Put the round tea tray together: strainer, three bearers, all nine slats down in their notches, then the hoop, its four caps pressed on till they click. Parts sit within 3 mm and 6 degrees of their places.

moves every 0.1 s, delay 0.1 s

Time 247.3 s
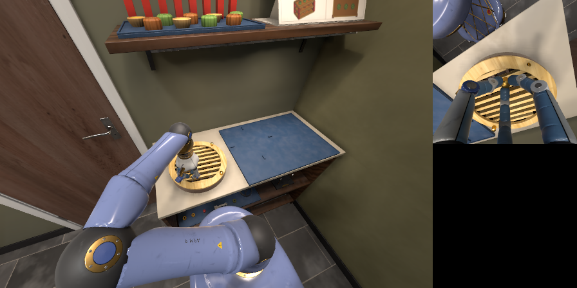C547 R468640335501600501425500566011t500487646i513507646m488507646e458570254

R466512496e494512494
R482516498
R493513500
R498506500
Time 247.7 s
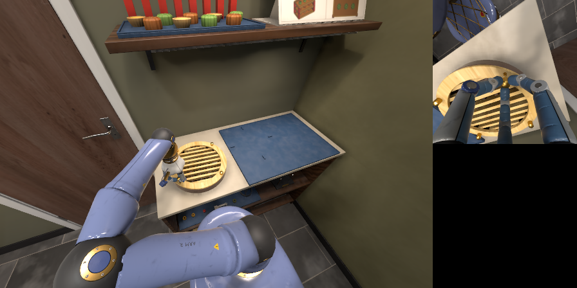C547 R458645334500600501425500566011t500487646i513507646m488507646e455574253

Rt500506497i490495495m509496496
hold
hold
R502503499500499501500
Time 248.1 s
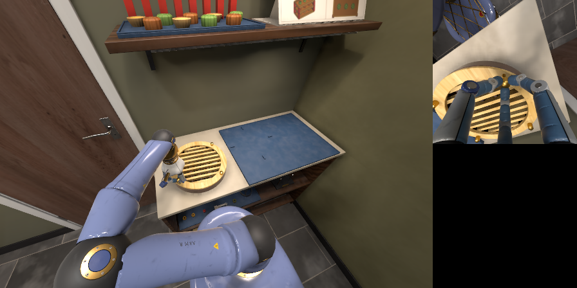C547 R458645334500600501425499566012t500487646i513507646m488507646e455574253

R503506499
R503507499
R501507500
R501506500
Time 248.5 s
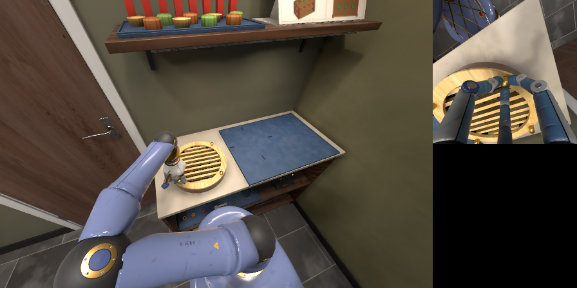C547 R459648334499600501424499565012t500487646i513507646m488507646e455574253

R501504501
hold
R500500500
R500500500
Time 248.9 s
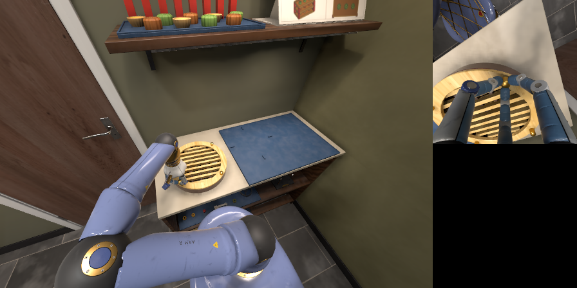C547 R459649334499600501424499565012t500487646i513507646m488507646e455575253

hold
Rt500507497i489495495m510495495
hold
hold
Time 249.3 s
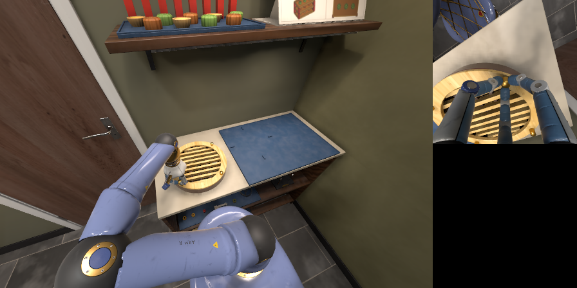C547 R459649334499600501424499565012t500487646i514507646m488507646e455575253

R501501500t501511495i483492491m515492491
R501503500500499500500t501515492i479489487m520489487
R500505501i478489486
R500505501m520489487
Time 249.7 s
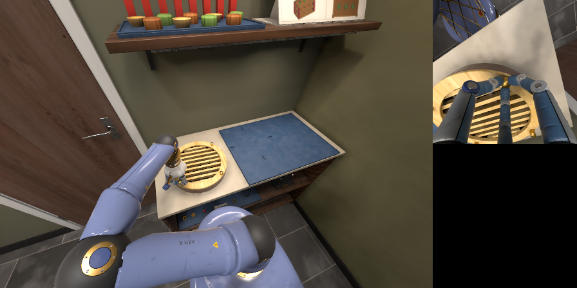C547 R459650334499600500424499565011t500488646i513507646m489507646e455575254

R500506500t501515492i477488485m521489486
R500507500t501517490i474488483m523488484
Rt501519489i472487481m525486482
Rt501519489m525486482
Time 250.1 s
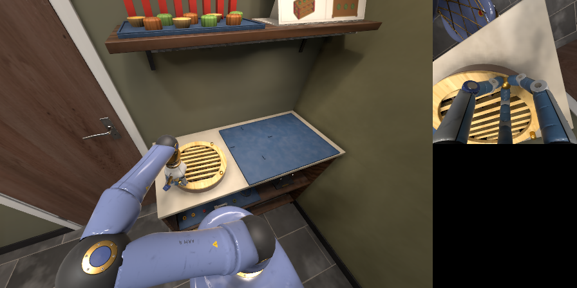C547 R459652334499600501424499565010t500489645i513506645m489507645e455575254

R500503501
R500501501e497505500
Re497505500
hold
hold
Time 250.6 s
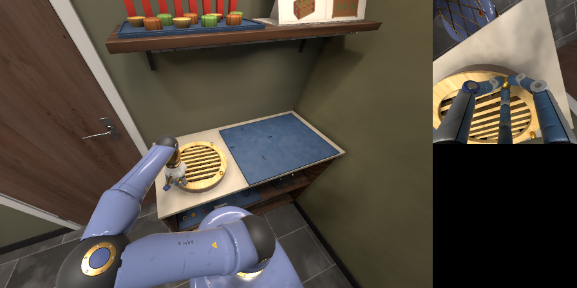C547 R459651334499600501424499565010t500489646i513506646m489507645e454576254

Rt501514493i477492487m519489488
R500501501t501510495i481494490m515491491
R500500501t501507497i485496493m511493494
Rt501506497i487498494m509495495
R501499501t501504498i489499495m507496496
R501498501t501504499i490499496m506496497
Rt501503499i491499497m505497498
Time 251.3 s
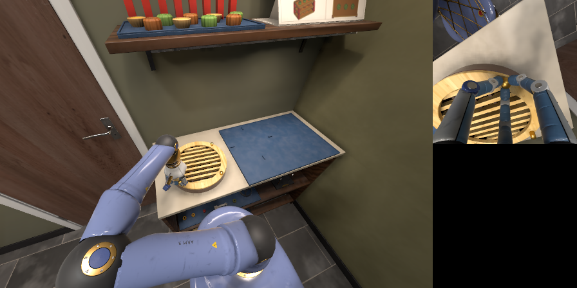C547 R459651334499600500424499565012t500487646i514508646m488507646e454576254

R500498501t501503499i491499497
Ri492499497m505498498
Rt501502499
Ri493499497m504498498
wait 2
Rt500501499i497499499m502499499
Rt500501500i499500500m501500500
Rt500499500i501501500m499501500
R501499500t500498500i501501500m498501500
Rt500498500i501501500m498501500
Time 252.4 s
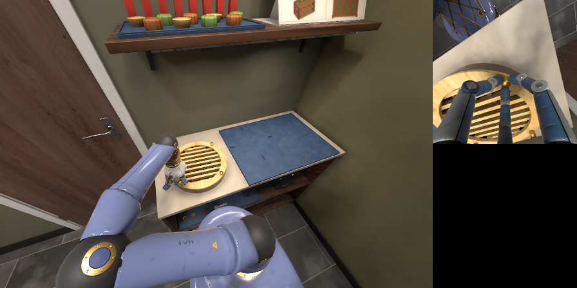C547 R460650334499600501424499565017t500485647i516509647m487508646e455576253

Rt500497500i502502500m497502500
Rt500491500i507504499m493504500
Rt500486499i511507499m488506500
Rt500486499i511507499m488507500
Rt500491500i507504500m491505500
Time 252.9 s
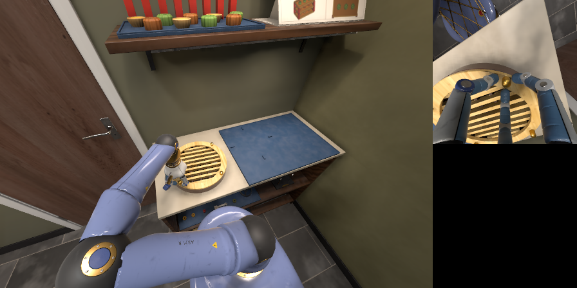C547 R460650334499600501424499565037t500474647i524514646m478513646e455576253

hold
hold
R500495500m499500500
R500487500
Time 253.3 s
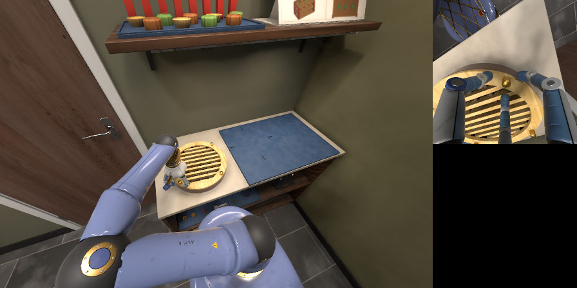C547 R460650334499600501424499565049t500467647i528516646m472517646e455575253

R500475501
R500463500e508488497
R500455500e509486497
R500452500500500499500e511485498
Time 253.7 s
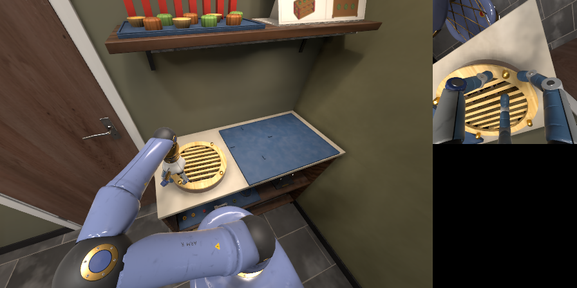C547 R459638334499600501424499565049t500467647i528516646m472516646e458570252

R500456500e510486500
R500465500e508489501
R500478500e504493502
R500490500
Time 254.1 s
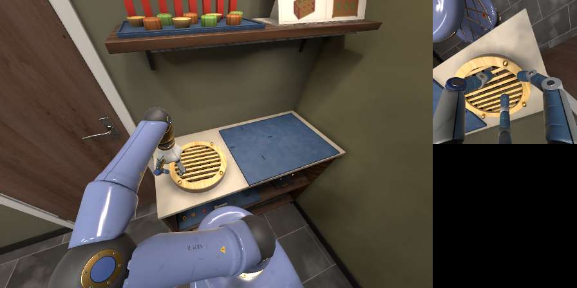C547 R459622334499600501424499565049t500467647i528516646m472516646e461566252

hold
hold
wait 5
R500499500
hold
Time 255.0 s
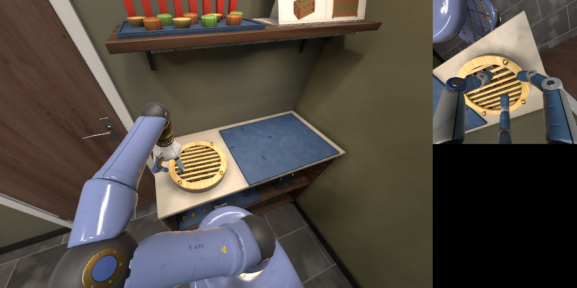C547 R459621334500600501424499565049t500467647i528516646m472516646e461565252

hold
hold
hold
hold
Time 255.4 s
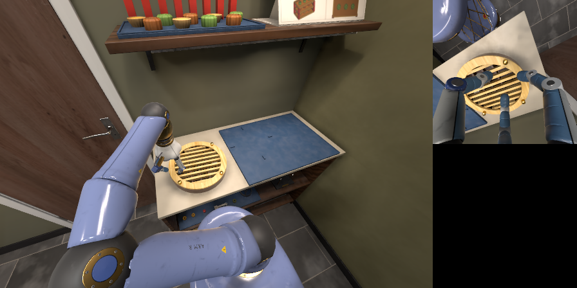C547 R459621334500600501424499565049t500467647i528516646m472516646e461565252

hold
hold
hold
hold
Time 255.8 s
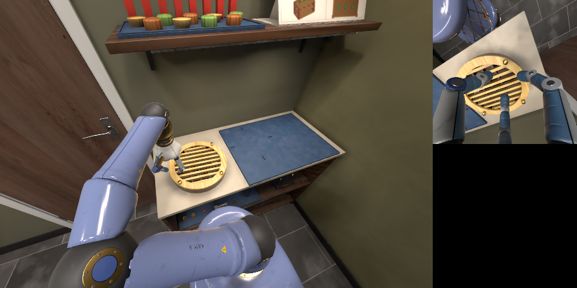C547 R459621334500600501424499565049t500467647i528516646m472516646e461565252

done
